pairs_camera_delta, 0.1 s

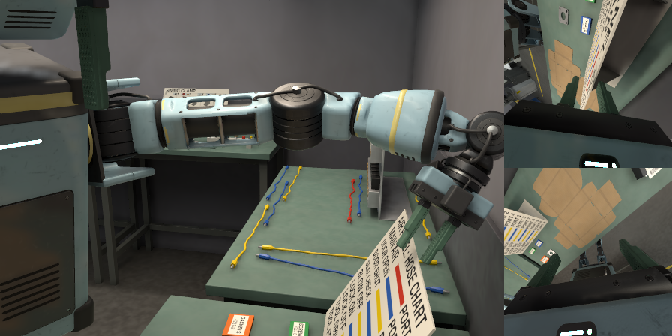R -161 -45 315, 1 96 26, -68 20 -71, 110. L 261 128 740, -53 85 6, 85 53 -6, 34. Base. Camera 577, -1 -97 -26

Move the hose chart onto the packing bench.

R: position x=+0 y=+0 z=+1 | L: position x=-15 y=-5 z=-5 rotation rx=+0.0 ry=+0.5 rz=+0.2 | base forward=+0 left=+0 turn_left=+0.0
